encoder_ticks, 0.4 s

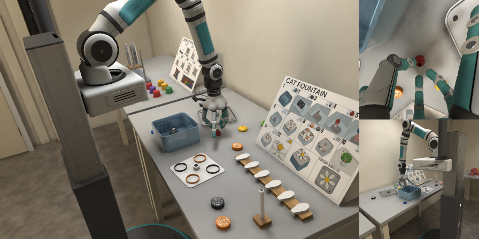R joints 1 51 116 1 13 20, 488 -4 54, 0 0 -100, 93 -38 0, 30, tips 0 -23 147, 113 -37 129, 14 18 147, -13 18 147, -113 -36 129. Torso joints 833. Base. Camera -122 -983 686, 36 82 -45, 87 -46 -14
2057,2627,3371,2063,2195,2277,30,0,-23,147,113,-37,129,14,18,147,-13,18,147,-113,-36,129,833,0,0,2048

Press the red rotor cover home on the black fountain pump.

2057,2669,3349,2061,2171,2279,30,0,-23,147,113,-37,130,14,19,147,-13,18,147,-113,-36,129,833,0,0,2048
